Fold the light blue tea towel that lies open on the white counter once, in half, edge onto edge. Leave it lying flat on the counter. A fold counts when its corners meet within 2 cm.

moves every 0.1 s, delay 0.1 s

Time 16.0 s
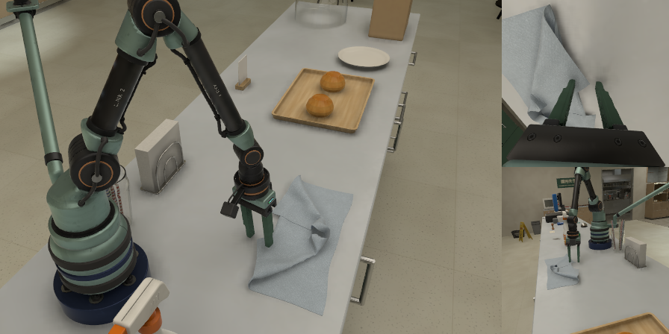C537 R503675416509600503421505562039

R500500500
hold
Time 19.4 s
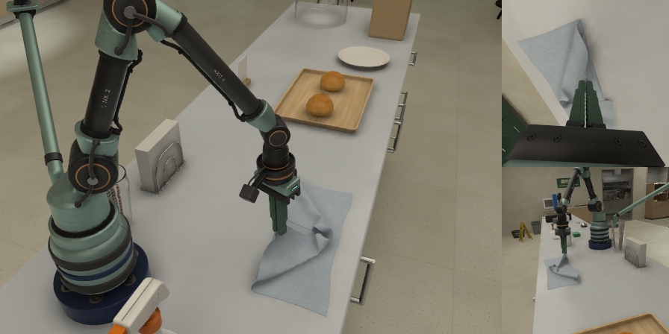C537 R514659407506600501429503570002

R527500460500511502500
R525508460500511501500
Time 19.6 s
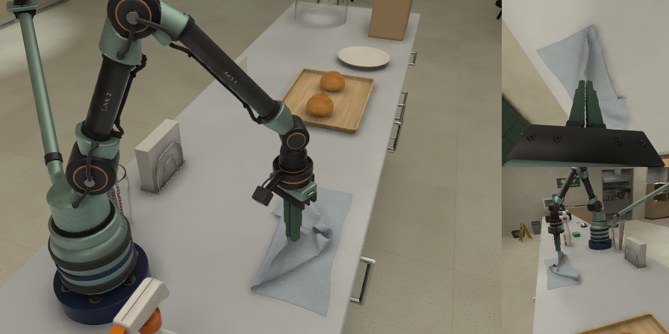C537 R522657397504600500437502577002

R522516462500511501500
R517521466500511501500
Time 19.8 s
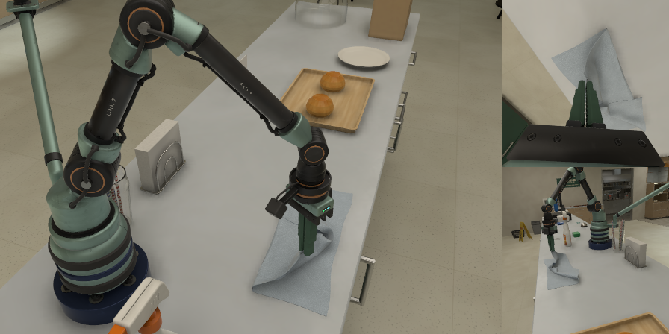C537 R526659390502600500442501581002

R511526472500511501500
R506528479500511500500
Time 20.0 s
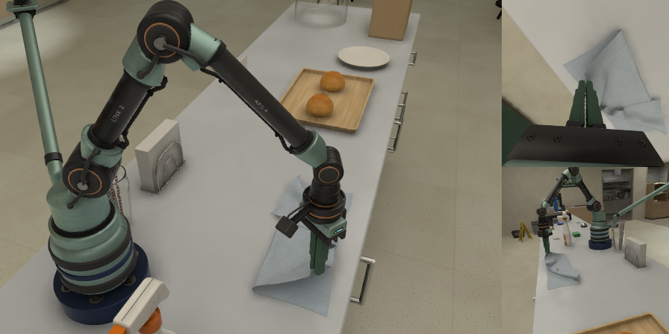C537 R529663383501600500449500586002

R502524487500509500500
R499517493500507500500
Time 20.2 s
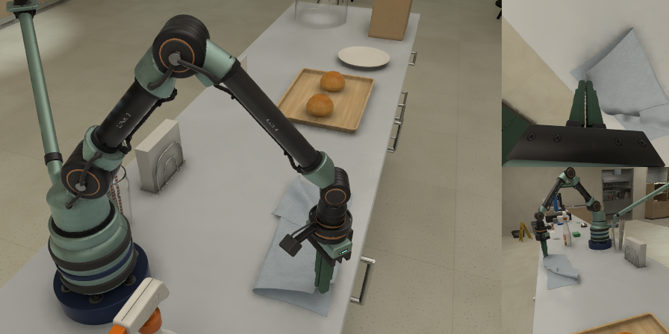C537 R531669378500600500456500590002

R499509498500504500500
R499503502500502500510
